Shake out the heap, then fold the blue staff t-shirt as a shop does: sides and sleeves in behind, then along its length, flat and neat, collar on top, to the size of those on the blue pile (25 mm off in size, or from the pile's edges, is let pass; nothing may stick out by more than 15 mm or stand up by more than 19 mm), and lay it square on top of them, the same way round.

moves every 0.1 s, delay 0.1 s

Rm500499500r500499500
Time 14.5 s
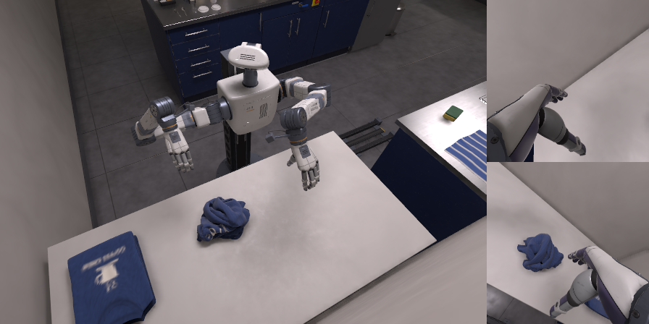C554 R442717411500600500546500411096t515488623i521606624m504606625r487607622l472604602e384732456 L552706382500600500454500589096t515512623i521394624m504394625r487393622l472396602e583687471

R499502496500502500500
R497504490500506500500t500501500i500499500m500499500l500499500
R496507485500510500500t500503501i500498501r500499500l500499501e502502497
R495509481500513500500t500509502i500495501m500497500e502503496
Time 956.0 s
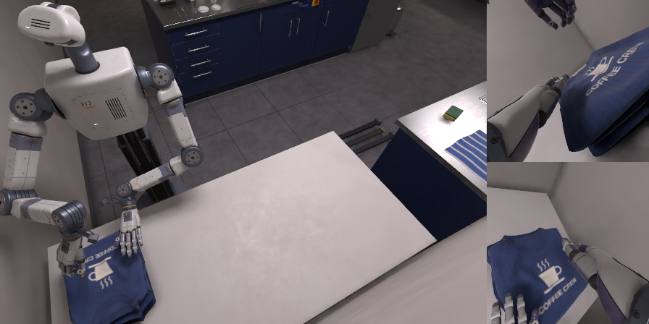C554 R365739317509598515450518415000t564595580i523580605m505584611r487578606l469569591e298712358 L384779345511588454481548586030t556396575i527357597m504347602r482355598l460376584e447729425

L522498506502514500500e541481503
L524498505502515500500
L525499505502517500500
L525499505502517500500
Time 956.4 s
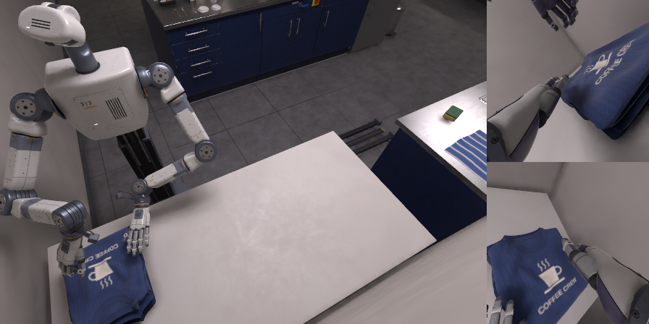C554 R365739317509598515450518415000t564595580i523580605m505584611r487578606l469569591e298713358 L392778348503589454498546589030t556396575i527357597m504347602r482355598l460376584e463723427

L525499504503517500500
L525499503503518500500
L525499502503519500500e530471505
L524500501503519500500e526472504
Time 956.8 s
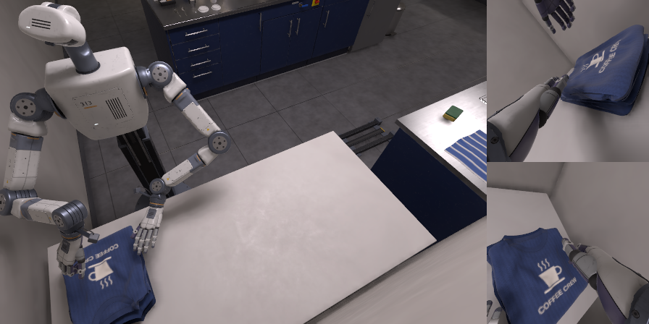C554 R365739317509598515450518415000t564595580i523580605m505584611r487578606l469569591e298713358 L402778350492590458520543588030t556396575i527357597m504347602r482355598l460376584e477713431

L524500499502519500500e521475503
L525502499502519500500
L525504498502519499500
L524507496502518499500
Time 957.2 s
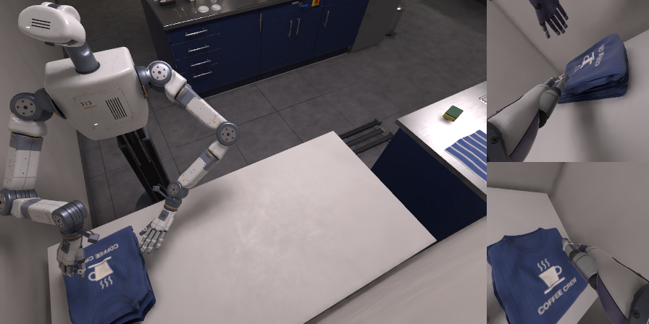C554 R365739317509598515450518415000t564595580i523580605m505584611r487578606l469569591e298713358 L411778350482592464543540581030t556396575i527357597m504347602r482355598l460376584e486703433

L522508494502518499500
L519510494502517499500
L516511492502517499500
L511512491502516499500
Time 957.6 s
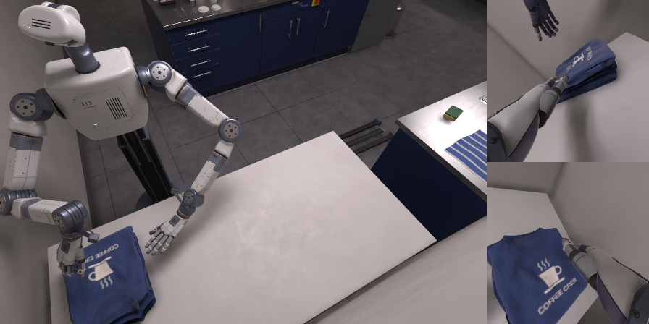C554 R365739317509598515450517415000t564595580i523580605m505584611r487578606l469569591e298713358 L420781349476593472563537568030t556396575i527357597m504347602r482355598l459376584e487703435

L508511490502515499500
L505513490501514499500
L504514490501513499500
L502515492501511499500
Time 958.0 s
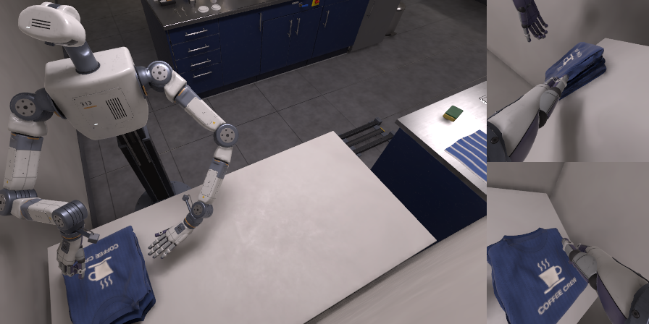C554 R365739317509598515450517415000t564595580i523580605m505584611r487578606l469569591e298712358 L424786345472594479577535554030t556396575i527357597m504347602r482355598l459376584e482706430

L502512492500509500500
L501508495500505500500
hold
hold
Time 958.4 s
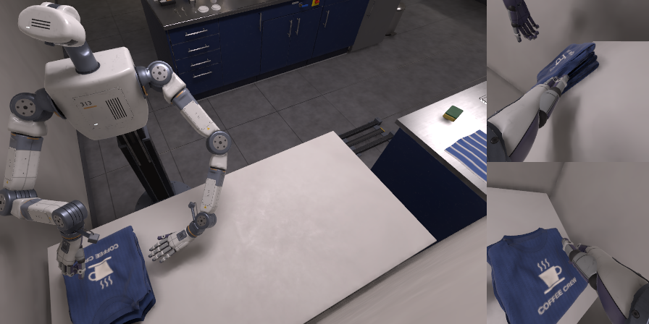C554 R365739317509598515450517415000t564595580i523580605m505584611r487578606l469569591e298713358 L425791342470594484583534544030t556396575i527357597m504347602r482355598l460376584e475710424

hold
L500500499
L499502497
L497503496
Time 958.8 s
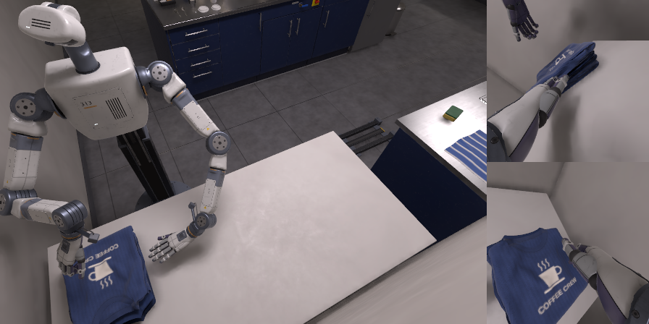C554 R365739317509598515450517415000t564595580i523580605m505584611r487578606l469569591e298713358 L425791342470594484583534544030t556396575i527357597m504347602r482355598l460376584e475709423

L497503496
L497503496
L497503496
L496503496
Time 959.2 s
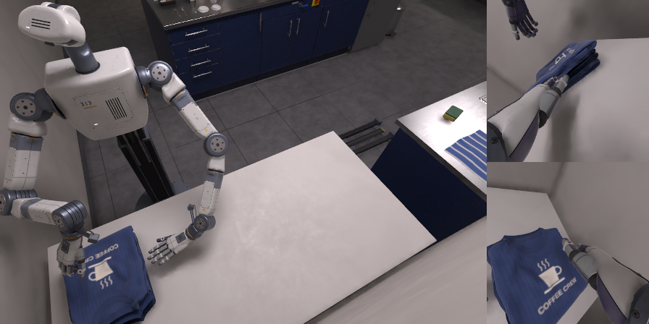C554 R365739317509598515450517415000t564595580i523580605m505584611r487578606l469569591e298713358 L424793340470594484583534544030t556396575i527357597m504347602r482355598l460376584e473710422

L496502496
L496502496501501500500
L495501496
L495500496
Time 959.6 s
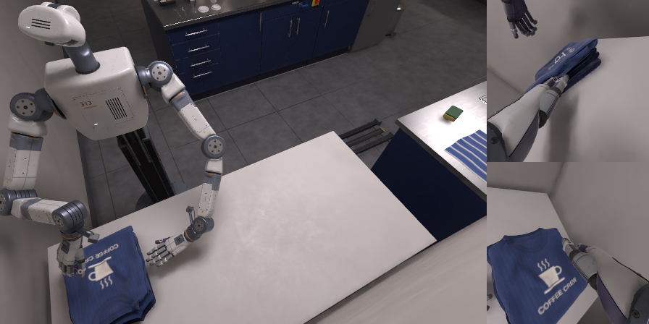C554 R365739317509598515450517415000t564595580i523580605m505584611r487578606l469569591e298713358 L422794339470594484584534543030t556396575i527357597m504347602r482355598l460376584e471711420

L495500497
L495500498
L495500498
L495500497
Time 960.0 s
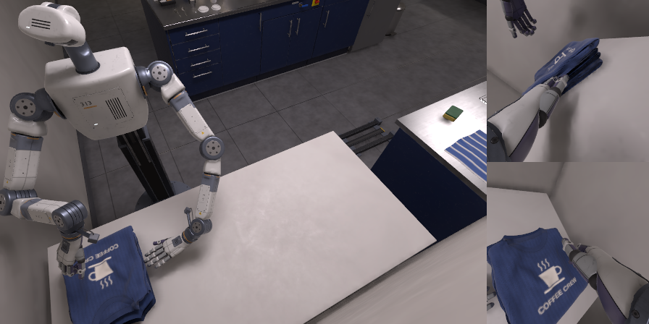C554 R365739317509598515450517415000t564595580i523580605m505584611r487578606l469569591e298713358 L420794338470594485584534543030t556396575i527357597m504347602r482355598l460376584e469711418

L495499497
L495499497
L495499497
L495500497
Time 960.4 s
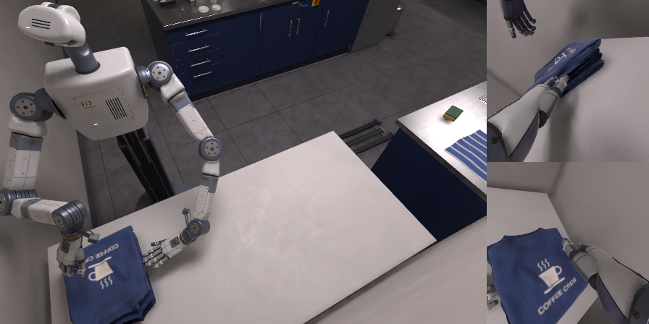C554 R365739317509598515450517415000t564595580i523580605m505584611r487578606l469569591e298713358 L418793336470594485584534543030t556396575i527357597m504347602r482355598l460376584e468711417

L495499497
L495499497
L495498497
L495499498
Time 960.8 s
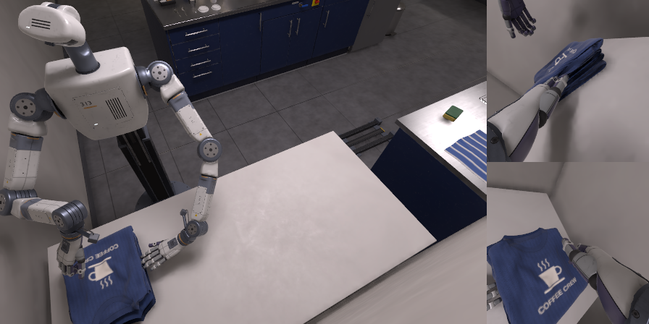C554 R365739317509598515450517415000t564595580i523580605m505584611r487578606l469569591e298713358 L416793335470594485584534543030t556396575i527357597m504347602r482355598l460376584e467711416

L494498498
L495498498
L496498498
hold
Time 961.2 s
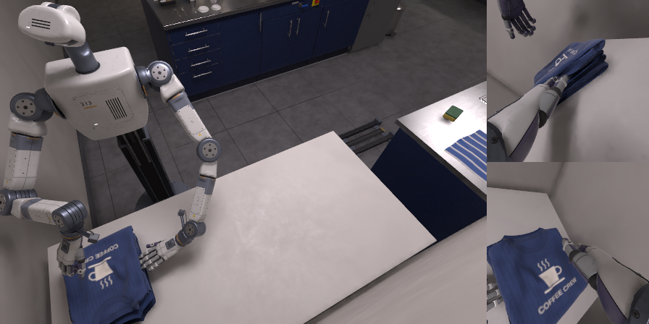C554 R365739317509598515450517415000t564595580i523580605m505584611r487578606l469569591e298713358 L414792334470594485584534543030t556396575i527357597m504347602r482355598l460376584e466711415

hold
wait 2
L504500502
L507500504
L511500505
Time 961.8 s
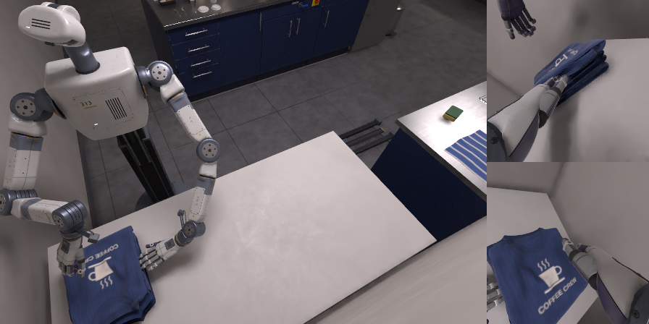C554 R365739317509598515450518415000t564595580i523580605m505584611r487578606l469569591e298713358 L414792334470594485584534543030t556396575i527357597m504347602r482355598l460376584e466711415

L512500506
L513500507
L513501507500499500500
L514501507
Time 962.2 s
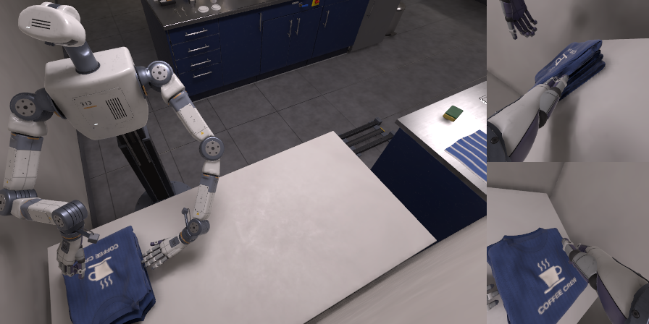C554 R365739317509598515450518415000t564595580i523580605m505584611r487578606l469569591e298713358 L418792336470594485584534543030t556396575i527357597m504347602r482355598l460376584e469710418

L513500507
L512500506
L509500504
L505500502
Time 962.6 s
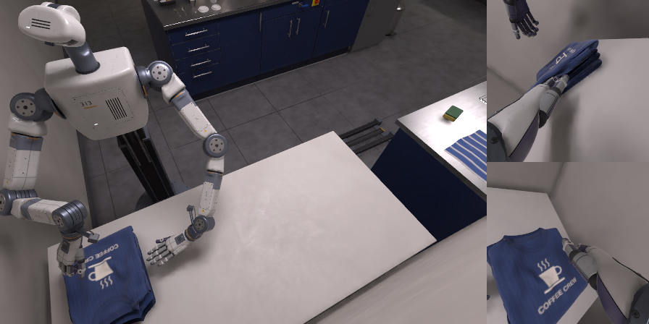C554 R365739317509598515450518415000t564595580i523580605m505584611r487578606l469569591e298713358 L424792340470594484583534544030t556396575i527357597m504347602r482355598l460376584e473710421

hold
L501500500
hold
hold
L496500507
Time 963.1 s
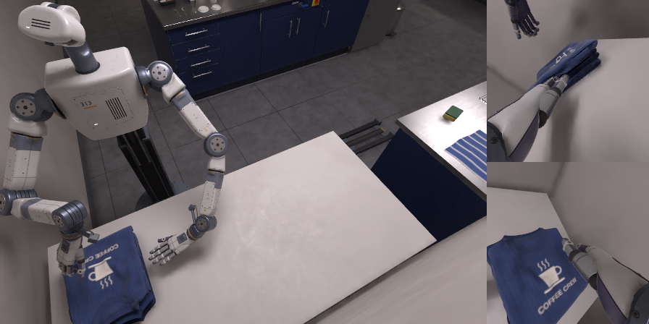C554 R365739317509598515450518415000t564595580i523580605m505584611r487578606l469569591e298713358 L425792340470594484583534544030t556396575i527357597m504347602r482355598l460376584e473710421

L492500515
L488501522
L487500524
L484501526499501501500
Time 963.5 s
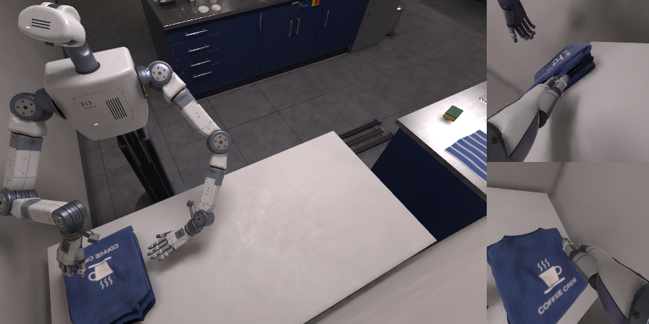C554 R365739317509598515450518415000t564595580i523580605m505584611r487578606l469569591e298713358 L422792346470594484583534544030t556396575i527357597m504347602r482355598l460376584e476710425

L483502527
L482502527
L483501524
L484501521
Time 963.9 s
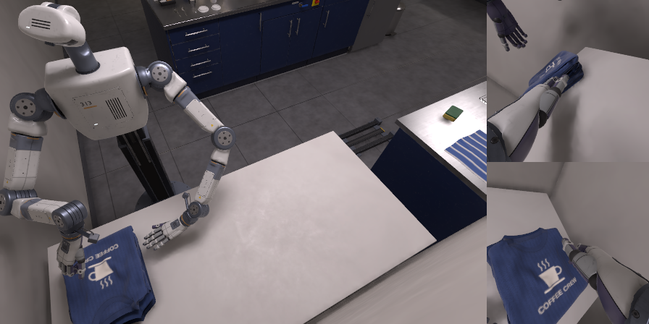C554 R365739317509598515450518415000t564595580i523580605m505584611r487578606l469569591e298713358 L415793357470594484583535543030t556396575i527357597m504347602r482355598l460376584e480710431

L487501516
L492501509
L496501503
hold
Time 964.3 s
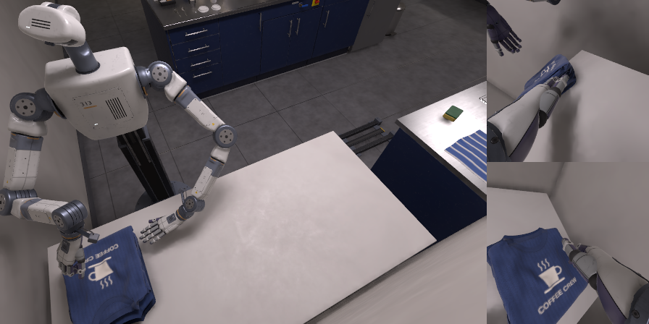C554 R365739317509598515450518415000t564595580i523580605m505584611r487578606l469569591e298713358 L410793362470594484583535543030t556396575i527357597m504347602r482355598l460376584e482710434

hold
hold
L499499499
L497499498
L496499498
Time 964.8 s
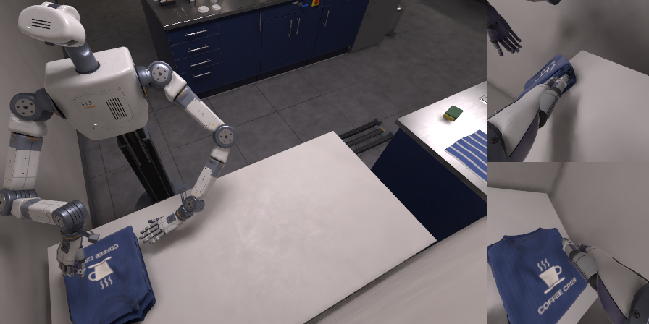C554 R365739317509598515450517415000t564595580i523580605m505584611r487578606l469569591e298713358 L410793362469594484583535543030t556396575i527357597m504347602r482355598l460376584e482710434

L495500498
L495500497
L495499497
L495499497
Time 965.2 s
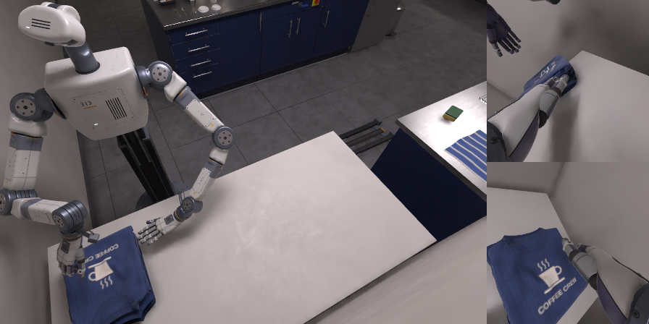C554 R365739317509598515450517415000t564595580i523580605m505584611r487578606l469569591e298713358 L408793361469594484583535543030t556396575i527357597m504347602r482355598l460376584e481710433

L494499498
L495500498
L495500498
L495500497
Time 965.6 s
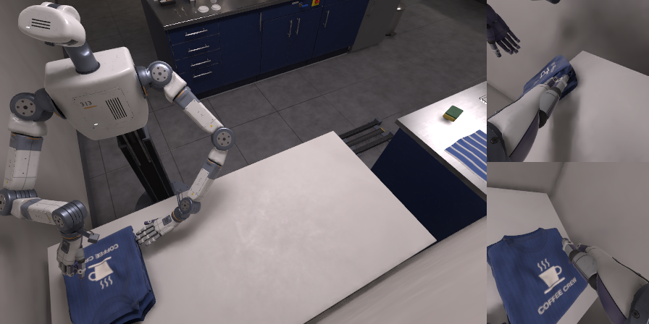C554 R365739317509598515450517415000t564595580i523580605m505584611r487578606l469569591e298713358 L406793360469594484583535543030t556396575i527357597m504347602r482355598l460376584e480710431

L495499497501500500500
L495499497
L495499497
L494499498
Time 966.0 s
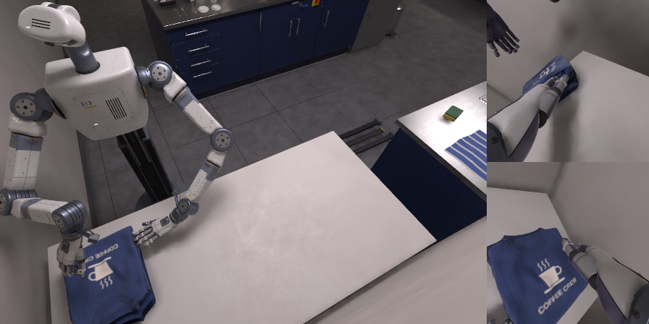C554 R365739317509598515450517415000t564595580i523580605m505584611r487578606l469569591e298713358 L404792359469594485583534543030t556396575i527357597m504347602r482355598l460376584e479710429

L494499498
L496500498
L498500499
hold
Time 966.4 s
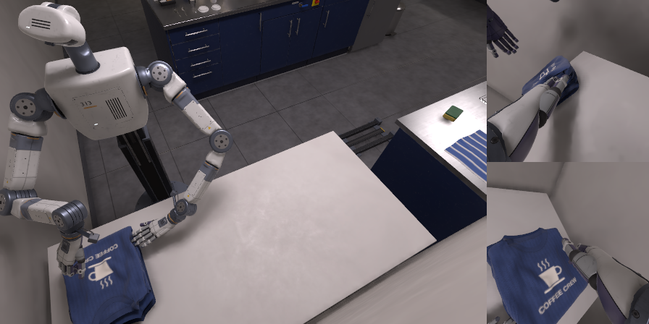C554 R365739317509598515450517415000t564595580i523580605m505584611r487578606l469569591e298713358 L402792358469594485583534543030t556396575i527357597m504347602r482355598l460376584e478710428

L500500500m500500499
hold
hold
hold
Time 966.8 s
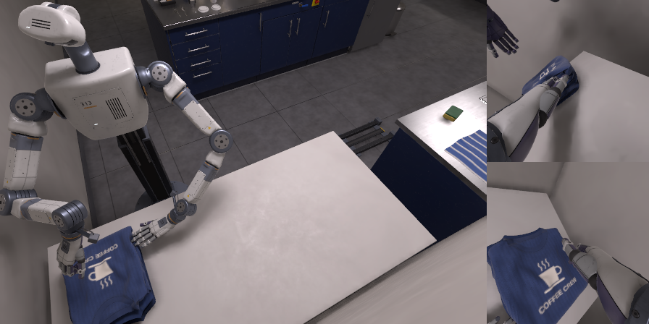C554 R365739317509598515450517415000t564595580i523580605m505584611r487578606l469569591e298713358 L402792358469594485583534543030t556396575i527357597m504347601r482355598l460376584e478710428

L504500502
L508500504500500499500m500500501
L512500506
L513500507
L515501508500499500500
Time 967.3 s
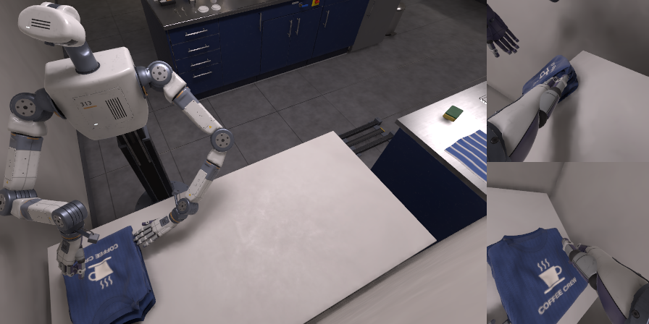C554 R365739317509598515450518415000t564595580i523580605m505584611r487578606l469569591e298713358 L405792359470594484584534543030t556396575i527357597m504346602r482355598l460376584e480709429

L515501508
L513500506
L511500505
hold
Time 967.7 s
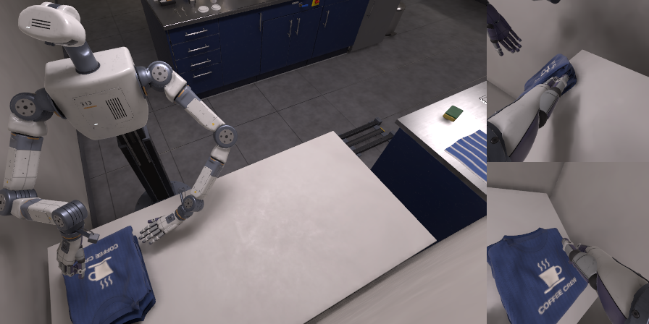C554 R365739317509598515450518415000t564595580i523580605m505584611r487578606l469569591e298713358 L411792362470594484583534544030t556396575i527357597m504347602r482355598l460376584e483709434

hold
L500500500
hold
hold
L504490500500498499500
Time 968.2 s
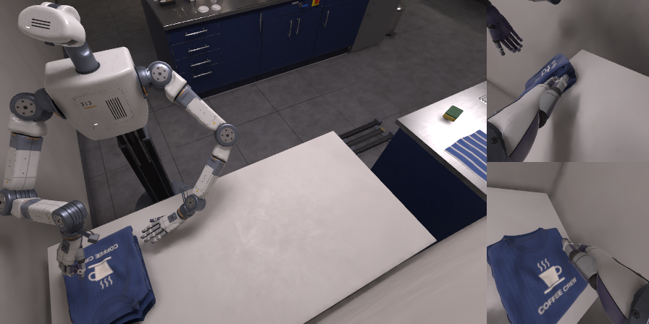C554 R365739317509598515450518415000t564595580i523580605m505584611r487578606l469569591e298713358 L412792363470594484583534544030t556396575i527357597m504347602r482355598l460376584e483709435

L508479501501495498500
L510470500502492497500
L510467499503491496500
L507465496503489496500
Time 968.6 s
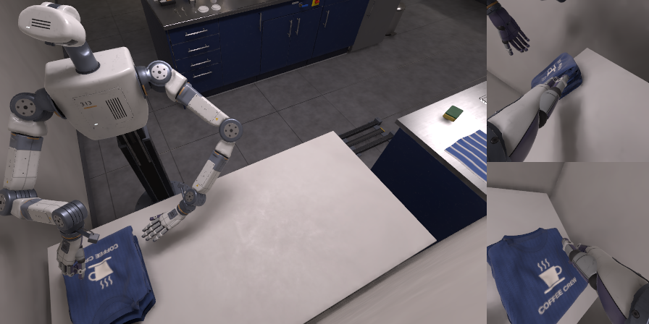C554 R365739317509598515450517415000t564595580i523580605m505584611r487578606l469569591e298713358 L415784363474595484581530551030t556396575i527357597m504347602r482355598l460376584e488701434

L504463493504487496500
L502463491505486496500
L503462490506486496500
L505463489506485496500
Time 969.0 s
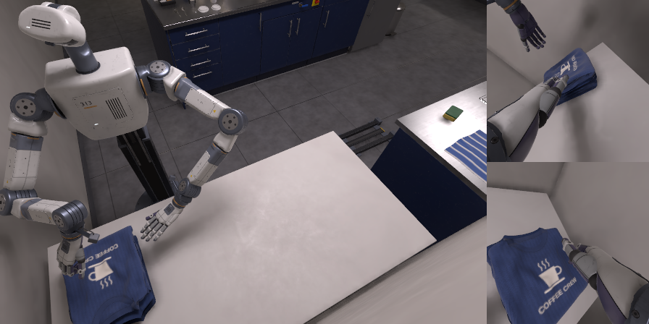C554 R365739317509598515450517415000t564595580i523580605m505584611r487578606l469569591e298713358 L417769360482597485571523566030t556396575i527357597m504347602r482355598l460376584e492677423

L505463489506485495500e476431467
L505465488506485495500
L504466486506485495500e473446480
L503469486505485495500e479458489
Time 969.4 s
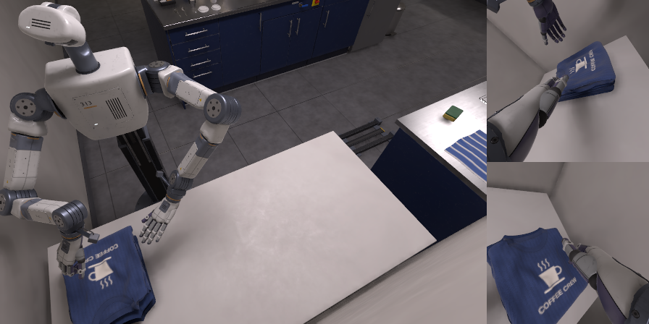C554 R365739317509598515450517415000t564595580i523580605m505584611r487578606l469569591e298713358 L420754356490599490556513582030t556396575i527357597m504347602r482355598l459376584e485650410

L503472486505486495500e480464492
L502476487505487496500e482469494
L501478487505489497500e481473494
L501482488504490497500e482477495
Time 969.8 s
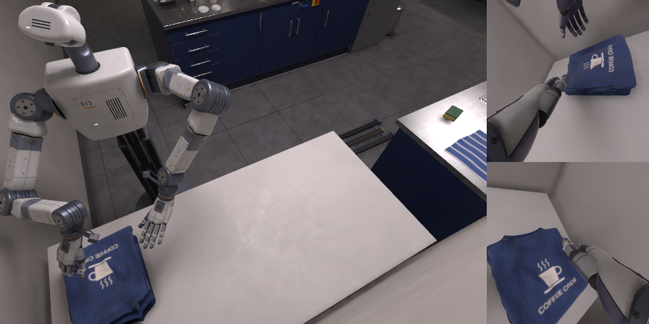C554 R365739317509598515450517415000t564595580i523580605m505584611r487578606l469569591e298713358 L421744351497600496539505592030t556396575i527357597m504347602r482355598l460376584e477635406

L501486490503491498500e484481496
L501492494e490489497
Le496495499
hold
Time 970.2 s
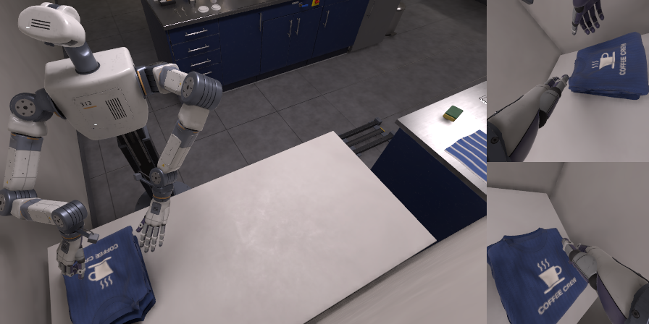C554 R365739317509598515450518415000t564595580i523580605m505584611r487578606l469569591e298713358 L422739347500600500530500595030t556396575i527357597m504347602r482355598l460376584e471628405

hold
Rt502498501i500501502
Rt512480513i499506512m500503504r500502502l500500501
Rt507449532i499516519m500509509r500508508l501505507
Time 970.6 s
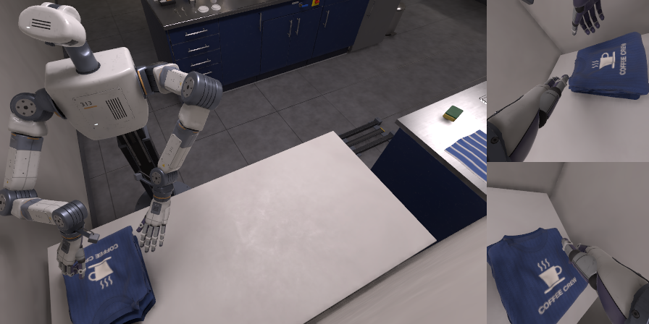C554 R365739317509598515450518415000t566594581i523581607m505584611r487578606l469569591e298713358 L422739348500600500531500595030t556396575i527357597m504347602r482355598l460376584e471627405

Rt480422541i499526513m500515511r501518514l502518514
Rt443417529i499516506m500514509r501520512l502532509 L500500500
Rt447444512r501516506l502527502
Rt470470499m500507502
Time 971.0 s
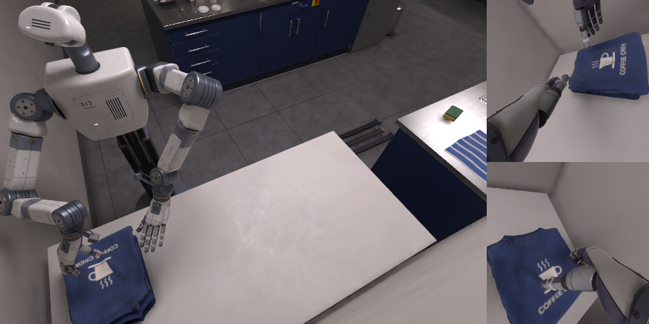C554 R365739317509598515450517415083t536506627i522607624m504601624r487600621l470597604e298713358 L422739348500600500531500595030t556396575i527357597m504347602r482355598l460376584e471628405

Rt488489497r500505500l501503499
Rr500503500
B500503500
B499513500
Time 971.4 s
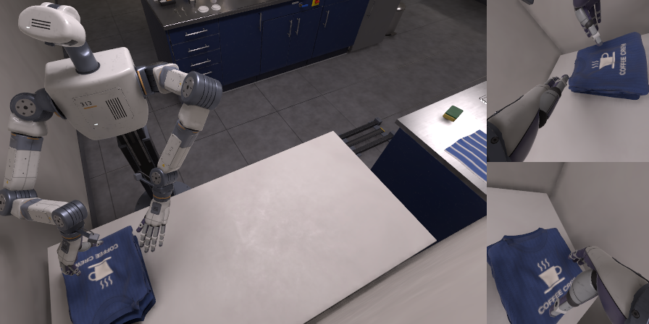C554 R365739317509598515450518415096t516488623i521606624m504606625r488607621l471604602e298713358 L422739348500600500531500595030t556396575i527357597m504347602r482355598l460376584e471627405

B498526500
B497539500
B496549500
B496556500
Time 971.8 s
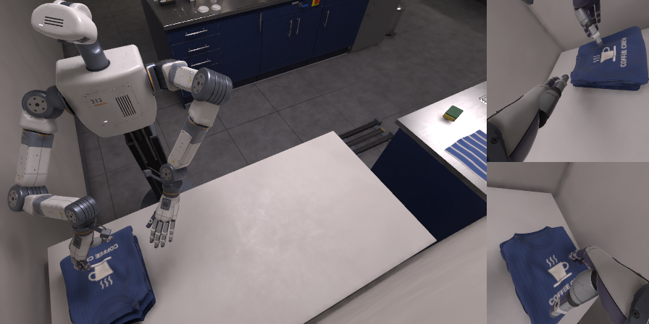C554 R375739322509598515450518415096t515488623i521606624m504606625r488607621l472604602e307713363 L433739353500600500531500595030t556396575i527357597m504347602r482355598l460376584e480627409

B496561500
B496560500
B497557500
B497550501
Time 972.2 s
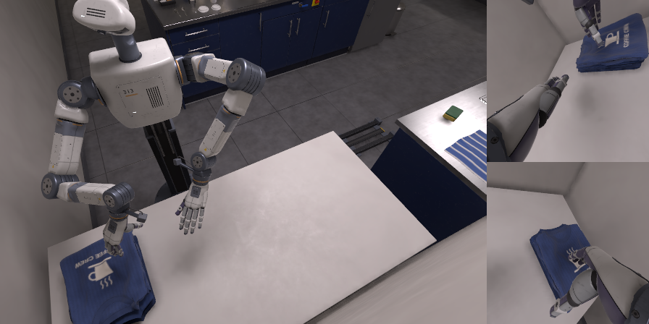C554 R400739335509598515450517415096t515488623i521606624m504606625r488607621l472604602e331713375 L457739365500600500531501595030t556396575i527357597m504347602r482355598l460376584e503627421

B497541501
B498530500
B499516500
hold
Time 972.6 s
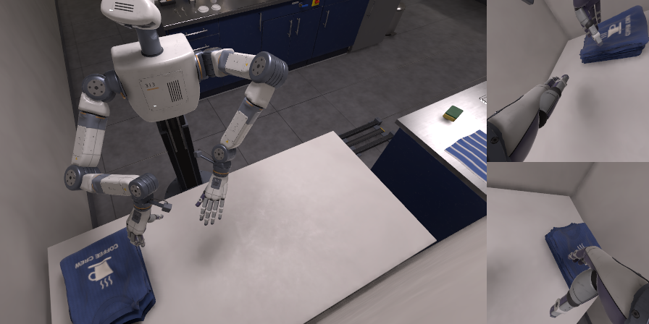C554 R416738342509599515450517415096t515488623i521606624m504606625r488607621l472604602e348713383 L473739373499600499530501595030t556396575i527357597m504347602r482355598l459376584e520628429

hold
hold
hold
hold
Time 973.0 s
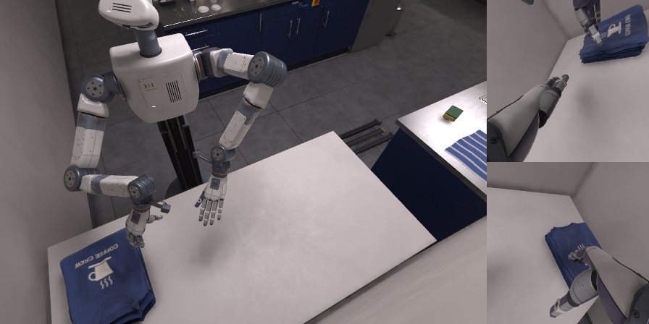C554 R414739341509598515450518415096t515488623i521606624m504606625r488607621l472604602e349713383 L471739372500600500531500595030t556396575i527357597m504347602r482355598l460376584e521628430

hold
hold
hold
hold
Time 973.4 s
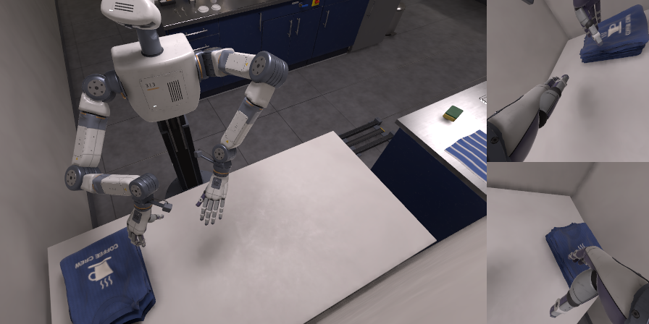C554 R415739342509598515451517415096t515488623i521606624m504606625r488607621l472604602e349713383 L473739373500600500530501595030t556396575i527357597m504347602r482355598l460376584e521627430

hold
hold
hold
hold
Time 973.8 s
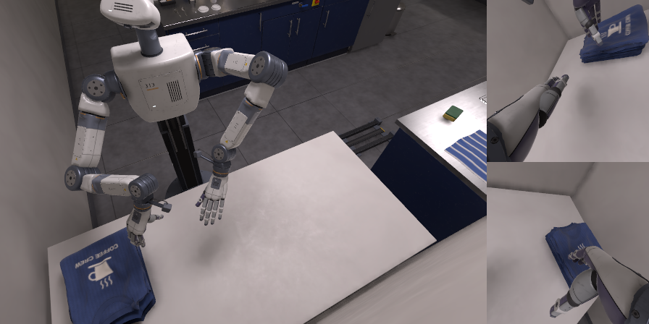C554 R415739342509598515450517415096t515488623i521606624m504606625r488607621l472604602e349713383 L472739373500600500530500595030t556396575i527357597m504347602r482355598l460376584e521627430

hold
hold
hold
hold
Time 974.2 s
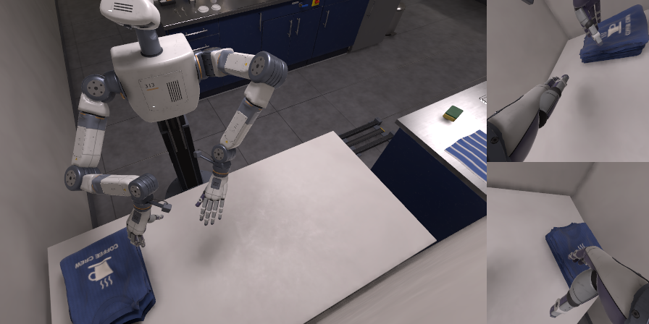C554 R415739342509598515450518415096t515488623i521606624m504606625r488607621l472604602e349713383 L472739373500600500530500595030t556396575i527357597m504347602r482355598l460376584e521627430

hold
hold
hold
hold
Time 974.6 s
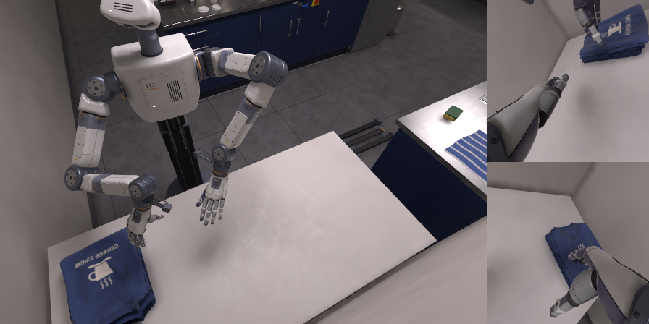C554 R415739342509598515450517415096t515488623i521606624m504606625r488607621l472604602e349713383 L472739373500600500530500595030t556396575i527357597m504347602r482355598l460376584e521627430

hold
hold
hold
hold
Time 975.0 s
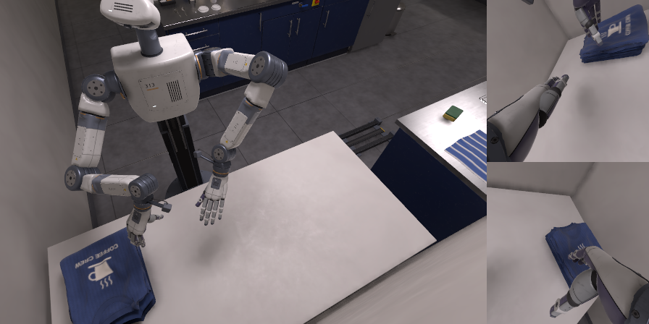C554 R415739342509598515450518415096t515488623i521606624m504606625r488607621l472604602e349713383 L472739373500600500530500595030t556396575i527357597m504347602r482355598l460376584e521627430

done
